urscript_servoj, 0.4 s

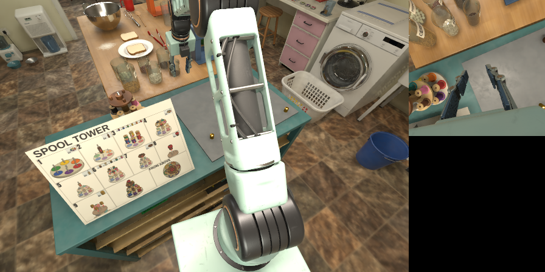R joints 3 44 3 72 0 48 -8, 710 -5 192, 28 3 -96, 12 -99 0, 53. Torso joints 430. Base. Head -18 54. Camera -10 113 696, 56 -18 -81, -30 -95 0
servoj([0.0566, 0.7607, 0.0559, 1.2602, 0.0010, 0.8425, -0.1416])
rq_move(158)
set_torso([0.430])
set_base([0.000, 0.000, 0.0000])
set_head([-0.3063, 0.9487])

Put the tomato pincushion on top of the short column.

servoj([0.1929, 0.8042, 0.0456, 1.2863, 0.0449, 0.6485, -0.1880])
set_base([0.000, 0.000, -0.0001])
